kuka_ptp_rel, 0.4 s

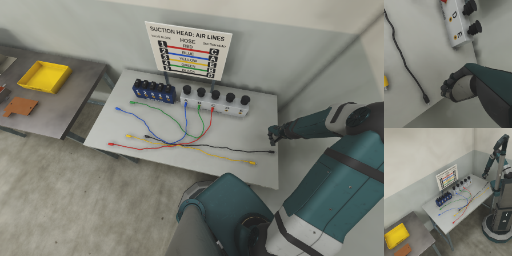R joints -22 46 114 0 -48, 508 165 138, 7 -45 -89, 43 82 -38, 0, tips 16 44 124, 23 54 125, 6 52 125. Torso joints 815. Base. Head 53 66. Camera -25 221 923, 24 33 -91, 80 -60 0

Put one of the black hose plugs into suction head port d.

PTP_REL {A1 3.34, A2 2.04, A3 6.15, A4 -18.06, A5 6.49}
GRIP(34.0)
SET_thumb({thumb_x -0.9, thumb_y -18.0, thumb_z 1.0})
SET_index({index_x 0.2, index_y 12.5, index_z 0.9})
SET_middle({middle_x 0.0, middle_y 13.9, middle_z 0.7})
